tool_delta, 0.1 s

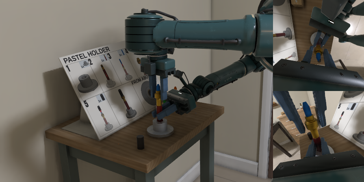R 45 418 1036, -80 26 -53, -55 0 83, 17. L 50 350 1039, 0 100 0, 68 0 -74, 35. Base. Camera 484, -2 31 95, 100 6 0

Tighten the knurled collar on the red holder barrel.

R500500500500500500494 L500500500500500446500 B500500500
